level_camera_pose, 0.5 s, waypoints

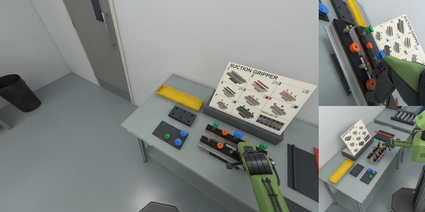R 405 633 234, 39 92 -8, 21 -1 98, 23, tips 10 20 123, 17 74 125, 7 43 67, -10 41 60. Base. Camera 1597, 0 74 67, 100 0 0
R601658309539592492521499598023t500500500i500500500m500500500r500500500 B500500500

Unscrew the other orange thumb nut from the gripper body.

R602655309533594492534496594022t504501501i498499500m500500506r500499505
